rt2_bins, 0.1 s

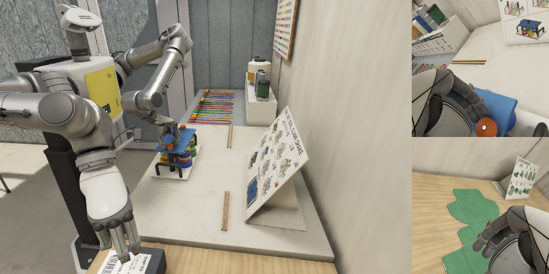R 487 -601 218, 0 0 -100, 57 -82 0, 40, tips 14 23 134, 26 79 135, 7 78 135, -11 44 71. L 415 -96 143, 0 1 -100, -61 -79 -1, 34, tips 14 -26 134, 26 -76 135, 7 -76 135, -11 -43 71. Base. Camera 686 -865 583, -13 88 -46, 99 14 -2

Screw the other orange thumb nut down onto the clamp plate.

0 128 128 128 128 128 128 156 128 128 128 128 128 128 128 128 128 128 128 128 128 128 128 129 128 168 170 128 128 128 128 128 128 128 128 128 128 128 128 128 128 128
